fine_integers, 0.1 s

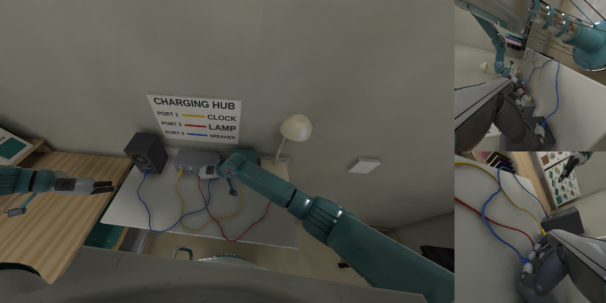R 452 123 31, 37 2 -93, -3 100 1, 2, tips 18 34 106, 19 57 108, 7 45 63. L 312 461 140, 50 -4 -86, 1 100 -4, 40, tips 16 -9 115, 15 -84 116, 6 -44 74. Base. Camera 116 9 632, 63 7 -77, 11 -99 0
45155,12313,3088,-356,27634,260,215,1775,3395,10631,1913,5742,10829,671,4479,6271,31245,46105,13961,-9,26128,-565,3981,1557,-933,11524,1529,-8421,11638,625,-4408,7362,0,0,0

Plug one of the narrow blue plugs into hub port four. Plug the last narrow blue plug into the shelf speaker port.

44559,12245,3188,-357,27629,261,40,1879,4030,10307,2017,4988,10390,673,4485,6268,31247,46075,13962,0,26138,-579,3967,1550,-900,11544,1522,-8383,11567,626,-4410,7374,4,-1,0
